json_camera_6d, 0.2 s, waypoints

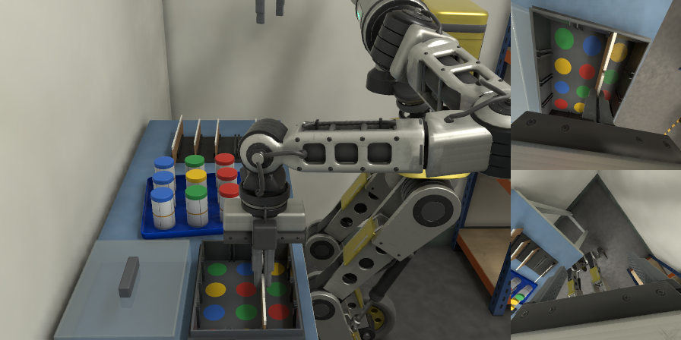R 42 -429 1323, -1 87 49, 47 -43 77, 110. L 11 159 709, -1 91 42, 100 0 2, 2. Base. Camera 533, 1 -87 -48
{"right": {"position": [0.042, -0.429, 1.323], "rotation": [-0.885, -0.231, 0.404, 0.466, -0.428, 0.774], "gripper": 0.110}, "left": {"position": [0.011, 0.159, 0.709], "rotation": [-0.019, -0.416, 0.909, 1.000, 0.003, 0.022], "gripper": 0.002}, "base": [0.000, 0.000, 0.000]}

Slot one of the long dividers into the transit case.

{"right": {"position": [0.042, -0.429, 1.323], "rotation": [-0.885, -0.231, 0.405, 0.466, -0.428, 0.774], "gripper": 0.110}, "left": {"position": [0.012, 0.165, 0.713], "rotation": [-0.020, -0.416, 0.909, 1.000, 0.003, 0.023], "gripper": 0.000}, "base": [0.000, 0.000, 0.000]}
